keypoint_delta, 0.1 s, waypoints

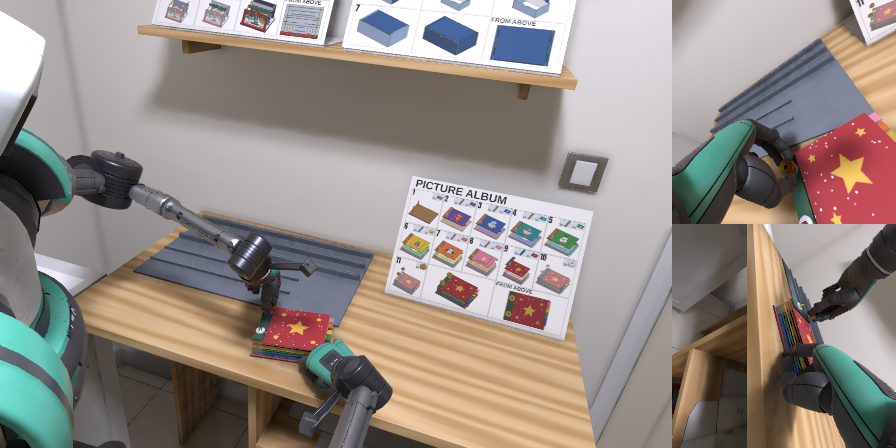R 36 679 660, 15 90 42, -66 -22 72, 0, tips 33 78 94, 29 111 122, 6 40 64, -10 37 59, -22 37 54. L -96 614 804, -1 100 5, -5 5 -100, 15, tips 15 -34 123, 23 -64 125, 6 -64 124, -10 -40 63, -21 -39 57. Base. Camera 679, 3 45 89, 100 -8 0

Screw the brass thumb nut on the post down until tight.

R499501500501500500501500500t500500500i500499500m500500500r500500500l500500500 L500499500500499515500500486t502484495i499512497m500510497r500500496l500500497 B500500500
